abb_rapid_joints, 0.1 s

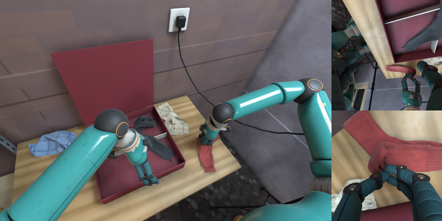R joints 137 60 -97 117 94 -76 -72, 484 -100 800, 15 -5 -99, -90 40 -16, 0, tips 0 -4 143, 12 6 145, -12 7 146. L joints 127 91 -71 116 128 -85 -141, 425 190 932, -12 -36 -93, 95 -30 0, 110, tips 0 64 146, 12 -63 147, -12 -63 147. Torso joints 300. Base. Camera 224 278 1447, 56 -34 -75, -43 -90 8
T_ROB_R: MoveAbsJ [136.6,60.5,-96.7,116.7,94.3,-75.8,-72.4], vmax, fine, tool0;
T_ROB_R: g_MoveTo 0.0;
T_ROB_R: Set_thumb [0.0,-3.6,143.3];
T_ROB_R: Set_index [11.5,5.7,145.5];
T_ROB_R: Set_middle [-11.5,6.9,145.6];
T_ROB_L: MoveAbsJ [126.7,91.3,-71.1,115.9,128.2,-84.9,-141.2], vmax, fine, tool0;
T_ROB_L: g_MoveTo 109.8;
T_ROB_L: Set_thumb [0.0,64.1,145.5];
T_ROB_L: Set_index [11.5,-63.0,146.9];
T_ROB_L: Set_middle [-11.5,-62.6,147.0];
Set_torso [299.8];
Set_base [0.0,0.0,0.0];

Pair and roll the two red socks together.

T_ROB_R: MoveAbsJ [138.0,62.2,-96.9,113.7,100.4,-76.3,-73.3], vmax, fine, tool0;
T_ROB_R: Set_thumb [0.0,2.1,140.4];
T_ROB_R: Set_index [11.5,0.0,142.7];
T_ROB_R: Set_middle [-11.5,0.7,143.0];
T_ROB_L: MoveAbsJ [127.1,91.3,-70.9,115.7,128.5,-85.4,-141.1], vmax, fine, tool0;
T_ROB_L: Set_thumb [0.0,63.7,145.6];
T_ROB_L: Set_index [11.5,-63.4,146.8];
T_ROB_L: Set_middle [-11.5,-62.7,146.9];
Set_torso [296.7];
